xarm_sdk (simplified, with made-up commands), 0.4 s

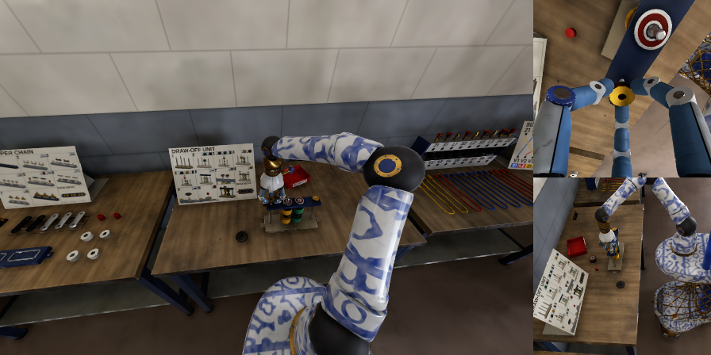R 499 87 1056, 0 0 -100, -100 3 0, 24, tips 0 -19 146, 16 10 146, -19 11 146. Base. Camera 23 145 1622, 73 -6 -68, -8 -100 0
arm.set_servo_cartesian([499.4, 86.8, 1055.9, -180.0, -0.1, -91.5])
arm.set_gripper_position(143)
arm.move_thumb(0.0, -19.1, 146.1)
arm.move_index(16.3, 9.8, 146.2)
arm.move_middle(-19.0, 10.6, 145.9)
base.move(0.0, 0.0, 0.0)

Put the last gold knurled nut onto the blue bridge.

arm.set_servo_cartesian([500.1, 86.8, 1050.5, -180.0, -0.1, -91.7])
arm.set_gripper_position(54)
arm.move_thumb(0.0, -10.5, 142.4)
arm.move_index(4.4, 2.9, 140.3)
arm.move_middle(-7.2, 3.9, 140.2)
base.move(0.1, 0.0, 0.0)
